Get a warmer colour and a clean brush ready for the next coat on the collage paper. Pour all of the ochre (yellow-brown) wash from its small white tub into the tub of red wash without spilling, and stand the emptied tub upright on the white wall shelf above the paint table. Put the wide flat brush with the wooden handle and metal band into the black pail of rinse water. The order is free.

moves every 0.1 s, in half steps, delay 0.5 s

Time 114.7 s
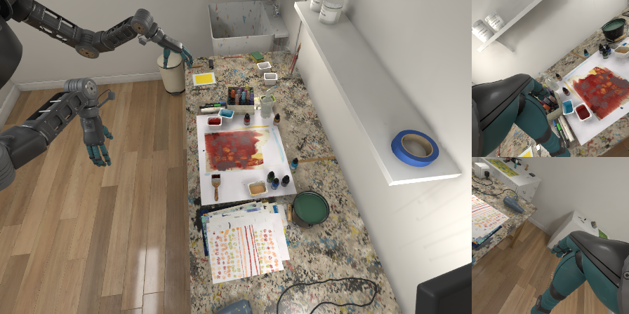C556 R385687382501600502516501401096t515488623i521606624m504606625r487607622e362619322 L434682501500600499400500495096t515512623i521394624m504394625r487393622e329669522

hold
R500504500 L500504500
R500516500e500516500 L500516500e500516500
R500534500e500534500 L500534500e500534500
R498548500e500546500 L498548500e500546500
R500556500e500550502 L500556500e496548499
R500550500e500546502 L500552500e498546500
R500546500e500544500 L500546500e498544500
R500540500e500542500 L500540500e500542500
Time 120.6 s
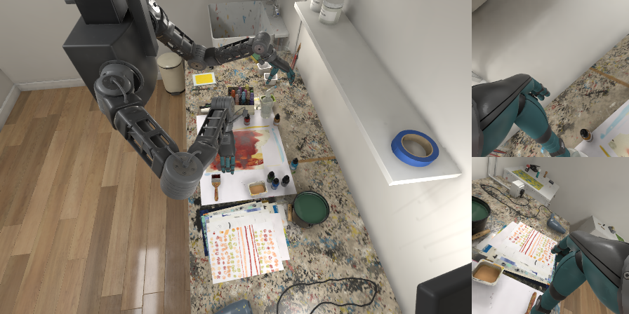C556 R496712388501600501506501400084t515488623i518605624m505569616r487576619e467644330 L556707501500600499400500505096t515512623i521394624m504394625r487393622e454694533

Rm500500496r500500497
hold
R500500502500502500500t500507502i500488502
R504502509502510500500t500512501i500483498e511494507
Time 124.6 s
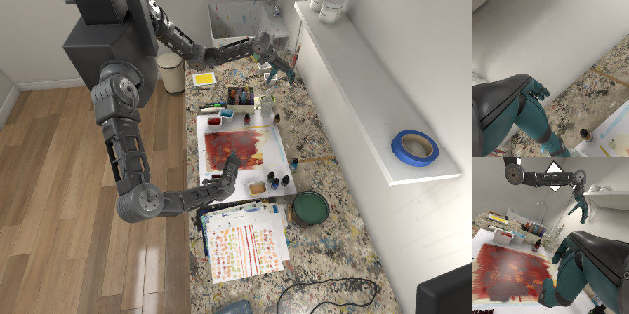C556 R494751404502585552545453576018t517523606i517570607m506544574r490540566e433662318 L556707501500600499400500505096t515512623i521394624m504394625r487393622e454694533

R463540436501554539500
R466536441500548535500
R471530448499540531500
R480522463499530522500
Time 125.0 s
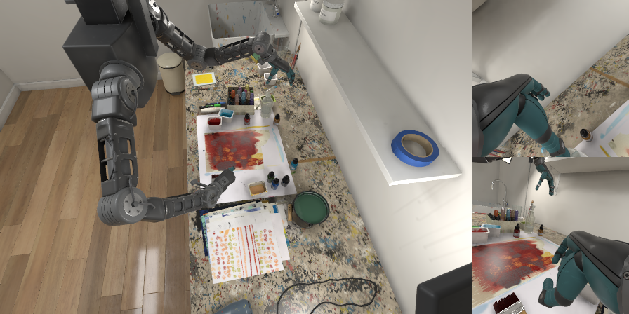C556 R487759392500584554583470548018t517523606i517570607m506544574r490540566e423660315 L556707501500600499400500505096t515512623i521394624m504394625r487393622e454694533

R487514475499520514500
R494508488
hold
hold
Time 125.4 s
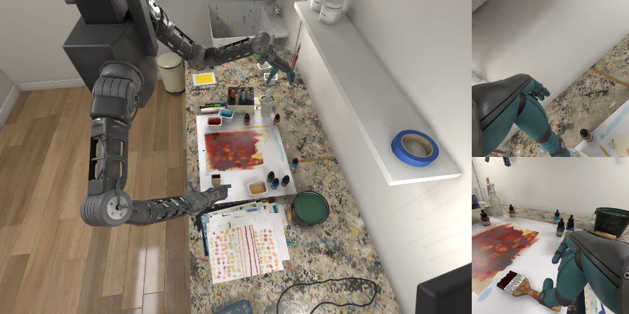C556 R480766380497584555599494516018t517523606i517570607m506544574r490540566e414659314 L556707501500600499400500505096t515512623i521394624m504394625r487393622e454694533

hold
R498510510
R494522519
R492538527
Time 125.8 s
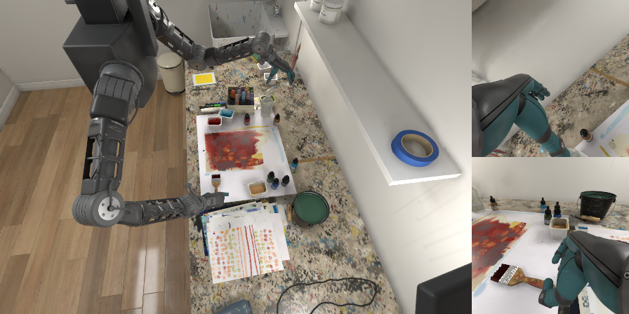C556 R478768377496584555600500507018t517523606i517570607m506544574r490540566e410660315 L556707501500600499400500505096t515512623i521394624m504394625r487393622e454694533

R492550527
R495550519
R498540510
R500528502
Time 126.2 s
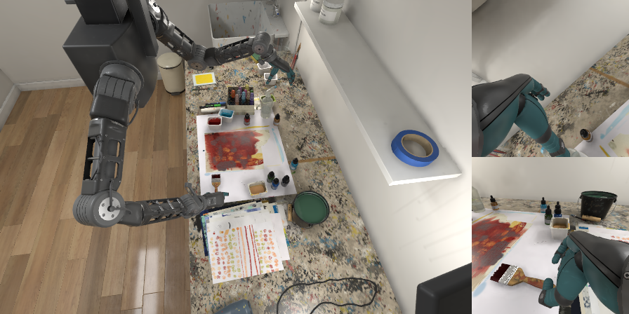C556 R478770379496584555600500507018t517523606i517570607m506544574r490540566e409662316 L556707501500600499400500505096t515512623i521394624m504394625r487393622e454694533

R500520500
hold
hold
R498502500
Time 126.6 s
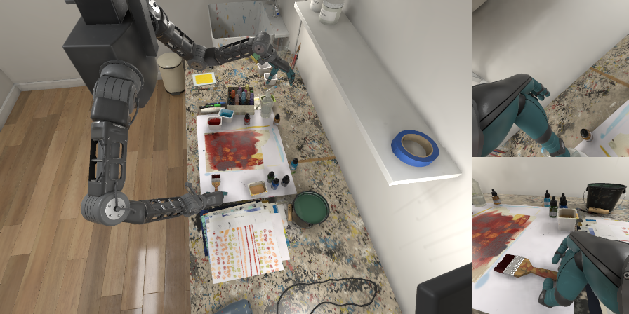C556 R477780383496584555600500507018t517523606i517570607m506544574r490540566e410671320 L556707502500600499400500505096t515512623i521394624m504394625r487393622e454694533

hold
Rt500505500i501496500
hold
R498500500500502500500i500496500
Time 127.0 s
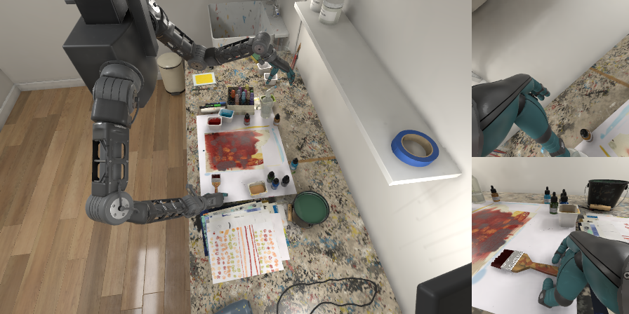C556 R477782383496584555600500507019t517523606i517570607m506544574r490540566e410672321 L556707501500600499400500505096t515512623i521394624m504394625r487393622e454694533

Ri500496501
Rt500501500i500496501
Rt500502500i501495500
Rt500503500i500501500
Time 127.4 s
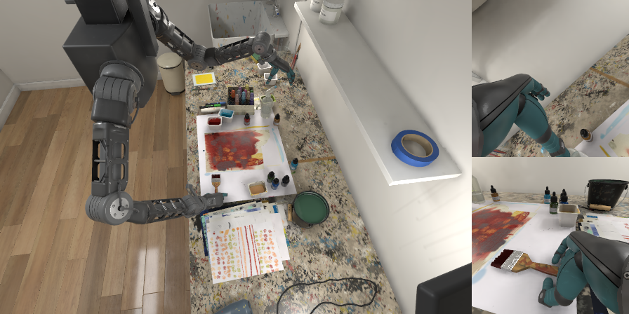C556 R477782383496584554600500507014t518526606i518567607m506544574r490540566e410672321 L556707501500600499400500505096t515512623i521394624m504394625r487393622e454694533

Rt500504500
hold
Rt500503500
Rt500503500
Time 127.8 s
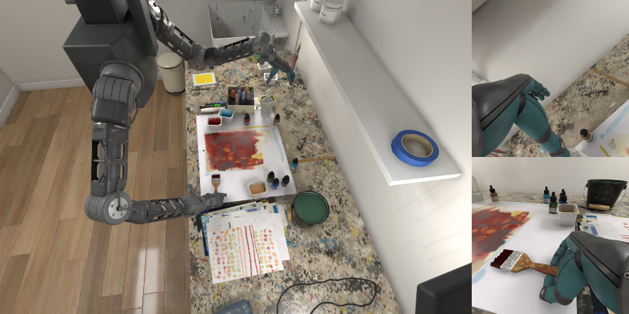C556 R476782383497584554600500506009t518529606i518563608m506544574r490540566e409673321 L556707501500600499400500505096t515512623i521394624m504394625r487393622e454694533

hold
R500498500t499500500i500499500
R500492500t500502498i501494498m500500499r500500498
R500482500t500505496i501492496m500500497r500500497
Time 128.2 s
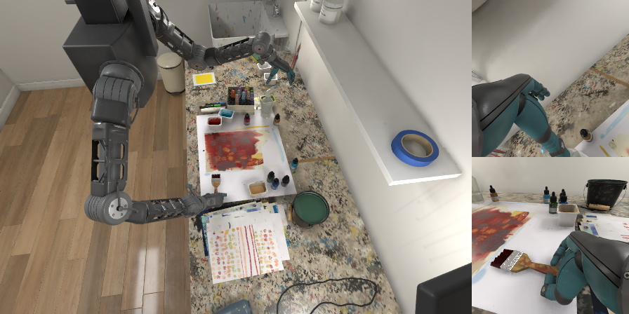C556 R476782383497584554600500506006t518533606i518565608m506544574r490540566e409673321 L556707501500600499400500505096t515512623i521394624m504394625r487393622e454694533

R500466500t501505497r500500497
R500454500t501507497i501492497m500500497r500500497
R500454500t501508496i502492496m500500497r500500497
R500464500t501509496i502491496m500500497r500500497
R500480500t500507497i501493497m500500497r500500497
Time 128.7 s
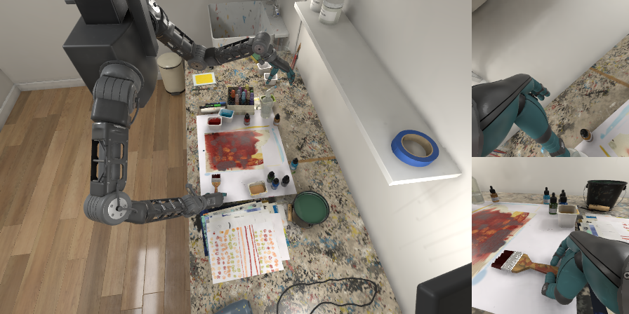C556 R476780383497584554600500506004t517534606i518563608m506544573r490540565e409672321 L556707501500600499400500505096t515512623i521394624m504394625r487393622e454694533

Rt500506497m500500497r500501497
Rm500500497r500501497
Rm500500497
R502498500
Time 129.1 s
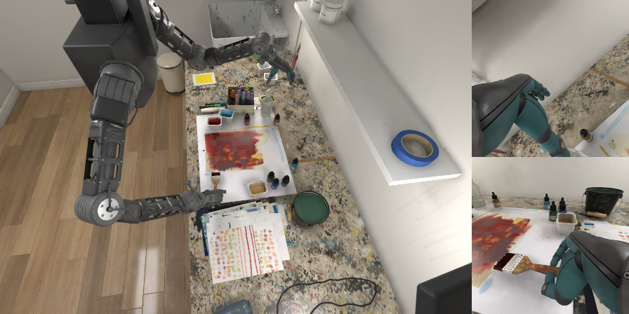C556 R476772383497584554600500506004t518534606i518563608m506544569r490541561e405666318 L556707501500600499400500505096t515512623i521394624m504394625r487393622e454694533

R511488496496500501500m500501498r500501499
R524474493492500500500
R540456487488500499500
R555442484484500498500
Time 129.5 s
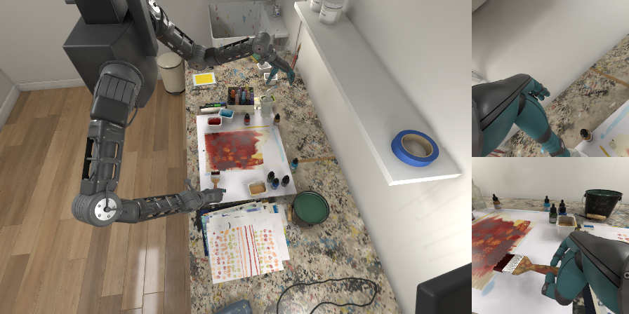C556 R476771383497584554600500506004t518534606i518563608m506544565r490541557e405666318 L556707501500600499400500505096t515512623i521394624m504394625r487393622e454694533

R567430478478500499500
R573424478476500498500
R575424476476500498500
R580424475476500498500
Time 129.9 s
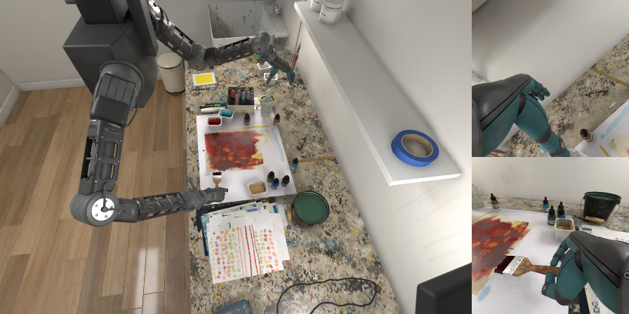C556 R481766381497586550600500506005t518534606i518563608m506545563r490542556e403665318 L556707501500600499400500505096t515512623i521394624m504394625r487393622e454694533

R582426476476500498500
R582430476476500498500
R582434474476502498500
R584438472476502498500
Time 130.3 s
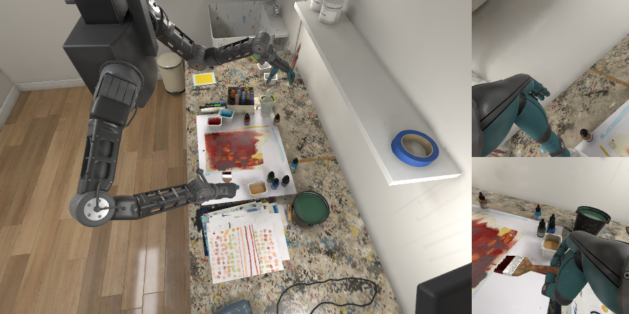C556 R495752376497593535600500506005t518534606i518563608m506545563r490542556e404663317 L556707501500600499400500505096t515512623i521394624m504394625r487393622e454694533

R589442471476500498500
R591446472476500498500
R593450472476500498500
R595454471476502498500t501508497i502492496r500501499
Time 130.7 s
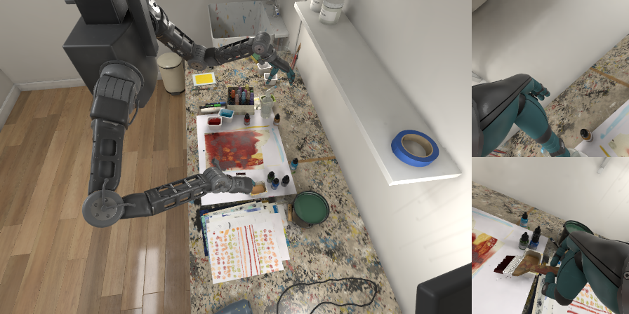C556 R512737370498598519600501506005t518534606i518563608m506545563r490542556e414663316 L556707501500600499400500505096t515512623i521394624m504394625r487393622e454694533

R597460469476502497500
R597464469476500497500t501510496i502490495
R597468469476500498500t501511494i501488494
R600470468474500498500t502513493i502487493
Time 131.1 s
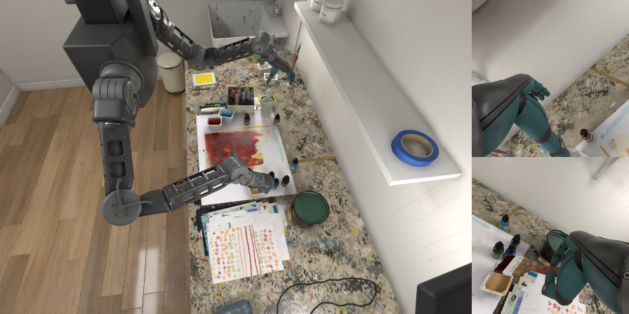C556 R531726363499600501600501506005t518534606i518563608m506545563r490542556e426669320 L556707501500600499400500505096t515512623i521394624m504394625r487393622e454694533

R600474468474500498500t502515492i503485492
R600484468476500497500t502516491i504484491
R594510468476502497500
R584542472476502497500t501516491i498484490
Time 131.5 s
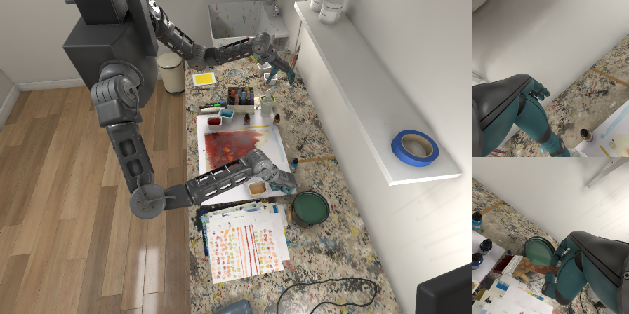C556 R552719356500599485600501505004t518534606i518563608m506545563r490543555e443673328 L556707501500600499400500505096t515512623i521394624m504394625r487393622e454694533

R560576481484500498500t501509496i495495498
R533598489
R514612493t500496504i495500504m500499511r500497511
R505586497t500499503
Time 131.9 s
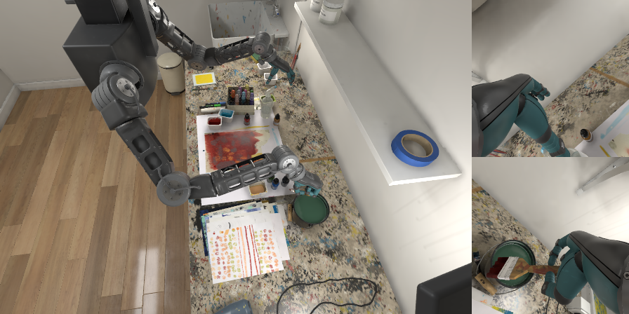C556 R572715349501595468600500505000t519542602i525553604m506545563r490543555e460673340 L556707501500600499400500505096t515512623i521394624m504394625r487393622e454694533

R500542500i500498502
R500510498t501503499i500497498r500500502
Rt502507496i501493496m500500497r500500497
Rt501502499i500498499
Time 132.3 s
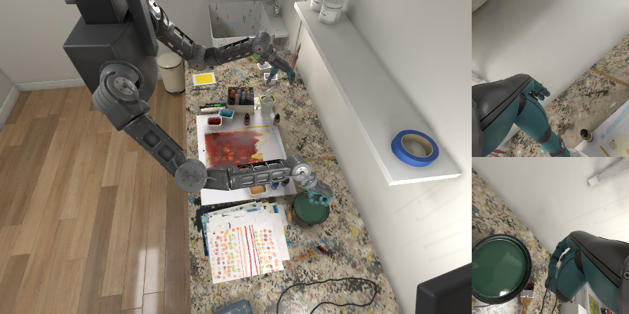C556 R581733346501592461600501505000t517543604i519554606m506544566r490542558e468675351 L556707501500600499400500505096t515512623i521394624m504394625r487393622e454694533

R500500500m500500497r500500497
R495500495m500500497r500500497 B501500501
R488500489500502500500m500500497 B503501503
R481500483r500501498 B505501505
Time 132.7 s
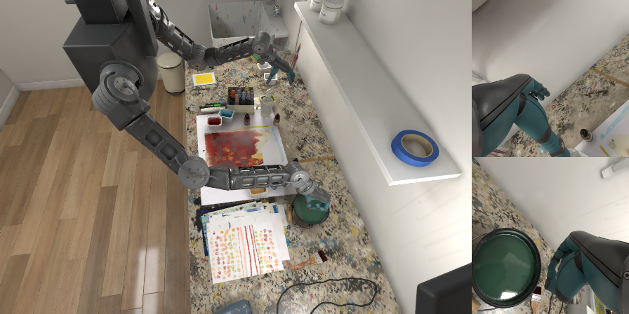C556 R581738346502592461600500505000t517542606i519553608m507544573r490540565e468676353 L556707501500600499400500505096t515512623i521394624m504394625r487393622e454694533

R474500480500504500500 B507500508
R467498472500504500500 B510500510
R461500466500504500500t501501499 B512501512
R456500467500506500500 B513502513
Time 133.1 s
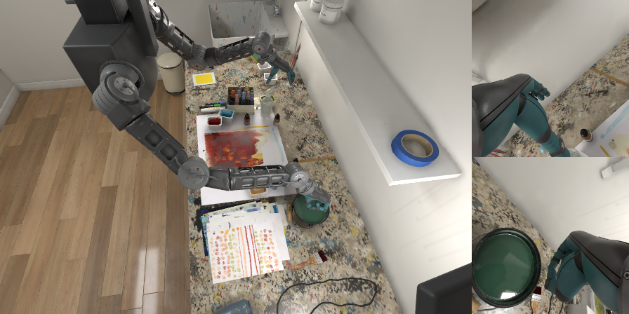C556 R581738345502592461600500505000t517542606i519553608m507544569r490540561e468677352 L556707502500600499400500505096t515512623i521394624m504394625r487393622e454694533

R449500462500506500500 B514501514
R444500458500506500500 B515501515
R445500454500506500500 B516501517
R444500460500506502500 B517500517
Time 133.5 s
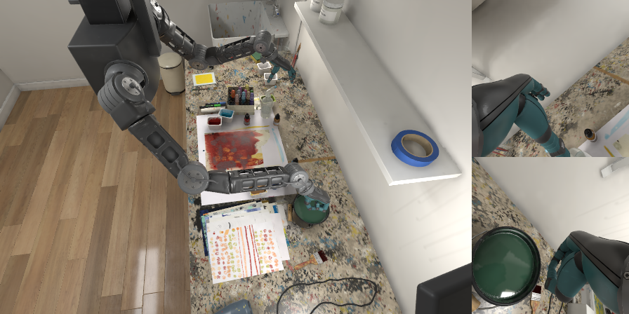C556 R581738345502592461600500505000t517542606i519553608m507544568r490541560e468678348 L558707506500600499400500502096t515512623i521394624m504394625r487393622e455694535

R444502460500508502500 B517500517
R445498454500508500500 B516501516
R445502463502506500500 B515500516
R448502465500504500500 B514499515
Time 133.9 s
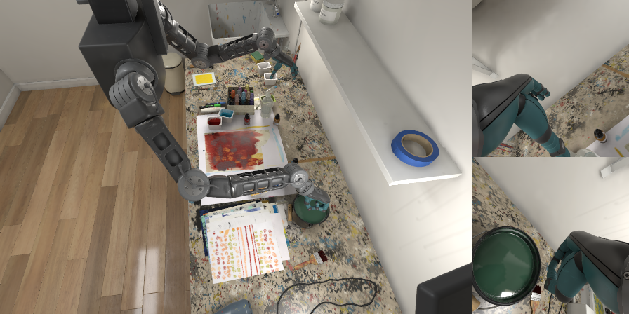C556 R581738345502592461600499505000t517541606i519553608m507544568r490541560e469678342 L562707514500600499400500498096t515512623i521394624m504394625r487393622e458694538

R457498465500504500500 B513500513
R461500473500506500500e472474469 B512500511
R466502480 B510499510
R474500480 B507499508
